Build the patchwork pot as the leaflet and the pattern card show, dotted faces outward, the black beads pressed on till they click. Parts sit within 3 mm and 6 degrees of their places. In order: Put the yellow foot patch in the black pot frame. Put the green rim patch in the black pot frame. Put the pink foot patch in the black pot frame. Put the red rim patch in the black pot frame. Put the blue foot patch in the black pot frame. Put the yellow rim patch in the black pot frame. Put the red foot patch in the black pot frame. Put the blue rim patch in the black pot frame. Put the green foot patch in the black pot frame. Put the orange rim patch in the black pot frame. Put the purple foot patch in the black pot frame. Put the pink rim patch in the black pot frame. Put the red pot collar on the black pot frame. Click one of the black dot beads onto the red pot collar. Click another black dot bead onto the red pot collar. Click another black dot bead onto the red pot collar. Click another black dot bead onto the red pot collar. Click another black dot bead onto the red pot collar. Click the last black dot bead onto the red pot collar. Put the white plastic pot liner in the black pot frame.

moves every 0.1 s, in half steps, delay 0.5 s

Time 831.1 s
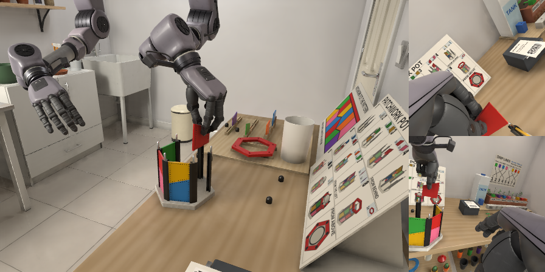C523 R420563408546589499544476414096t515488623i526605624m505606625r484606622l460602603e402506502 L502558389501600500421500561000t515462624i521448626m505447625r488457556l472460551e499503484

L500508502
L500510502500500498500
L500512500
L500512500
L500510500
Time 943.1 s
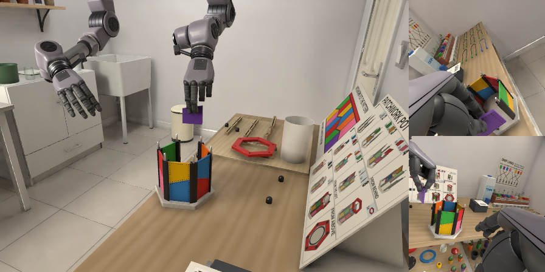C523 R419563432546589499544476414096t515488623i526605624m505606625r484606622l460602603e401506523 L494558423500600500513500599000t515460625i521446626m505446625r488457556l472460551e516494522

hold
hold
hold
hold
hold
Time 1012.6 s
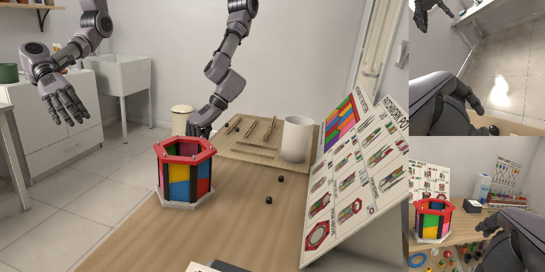C523 R418563422546589499544476413096t515488623i526605624m505606625r484606622l460602603e400506516 L498595450500600500592500539011t515472624i522435625m505457574r489460565l473463559e535488511

L500502500
L500506500
L500508498
L502510498
L502510500
L502510500500502500500
L502510500
L502510498
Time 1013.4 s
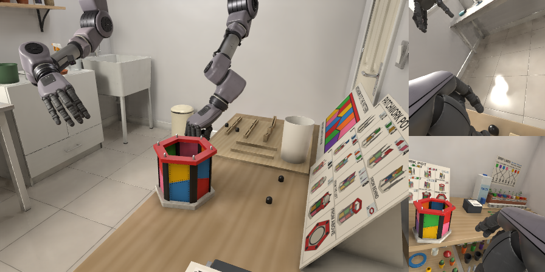C523 R418563422546589499544476413096t515488623i526605624m505606625r484606622l460602603e400506516 L498596450500600500592500539015t515475624i522433625m505457574r489460566l473463559e534488510

L500510498
L498508500
L500508502
L500508500
L500508498
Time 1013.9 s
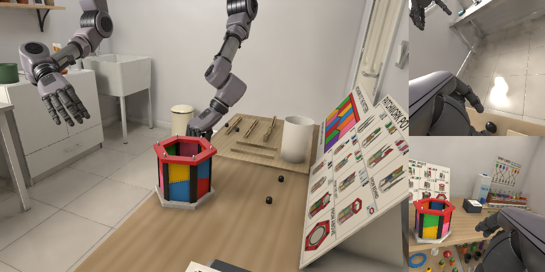C523 R418563422546589499544476413096t515488623i526605624m505606625r484606622l460602603e400506516 L499599450500600500593500538015t515475624i522433625m505457574r489460566l473463559e534490508

L500508500
L500510502
L500510500
L500508500
L500508500
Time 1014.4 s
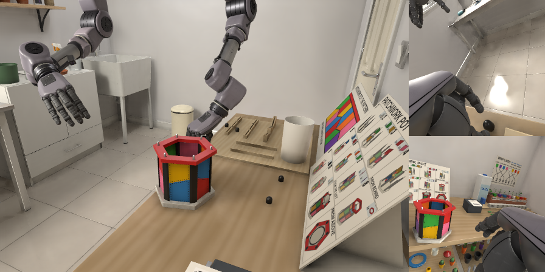C523 R418563422546589499544476413096t515488623i526605624m505606625r484606622l460602603e400506516 L499601450500600500593500538015t515475624i522433625m505457574r489460566l473463559e533491507

L500508500
hold
L500504500
L500504500
L500504500
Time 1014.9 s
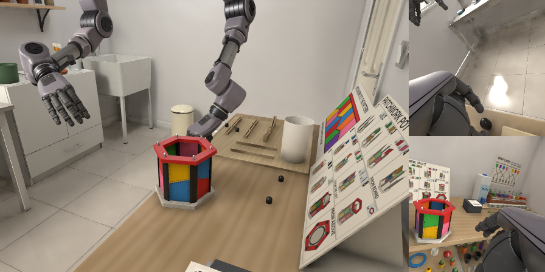C523 R418563422546589498544476413096t515488623i526605624m505606625r484606622l460602603e400506516 L499603450500600500593500538015t515475624i522433625m505457574r489460566l473463559e532492506

hold
hold
Li500501500
Lt500496500i500504500
hold
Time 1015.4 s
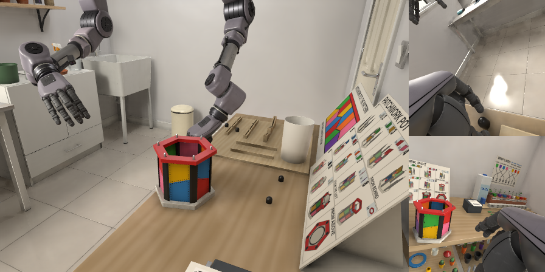C523 R418563422546589499544476413096t515488623i526605624m505606625r484606622l460602603e400506516 L498605450500600500593500538015t515475624i522433625m505457574r489460566l473463559e531493505

Li500505500
Lt500497500i500505500
Lt500497500i500505500
Li500505500
Lt500497500i500505500
Lt500499500i500502499
Lt501494498i500506497m500500498r500500498l500500498
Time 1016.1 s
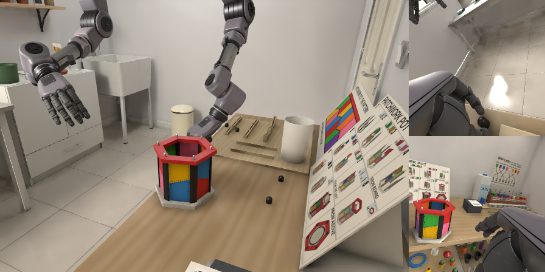C523 R418563422546589499544476413096t515488623i526605624m505606625r484606622l460602603e400506516 L498605450500600500593500538009t515471624i522437625m505457574r489460566l473463559e531493505

Lm500500497r500500497
Lt501492498i500507498m500500497l500500497
Lt501493499m500500497r500500497
Lm500500497r500500497l500500498
Lm500500497l500500498
